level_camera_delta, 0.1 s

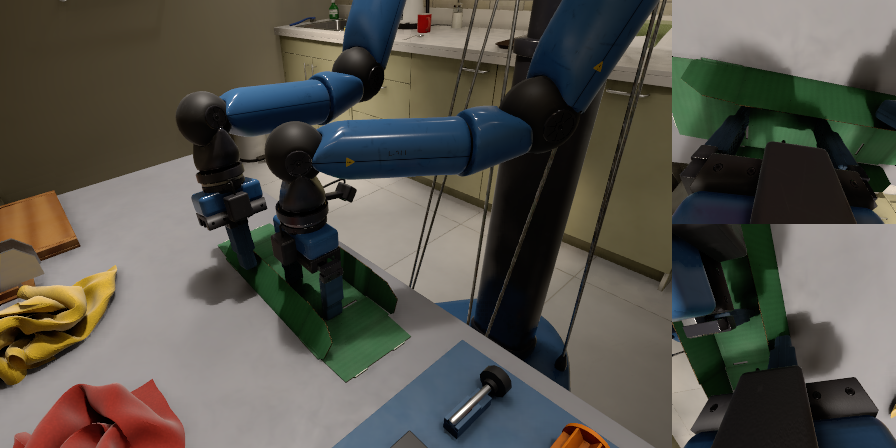R -167 389 525, 14 97 -20, -80 -1 -60, 0. L -63 415 472, 0 100 -1, -60 0 80, 94. Base. Camera 1229, -3 53 85, 100 6 0

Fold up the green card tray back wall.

R506513504501500499501 L503517498499501498501 B500500500
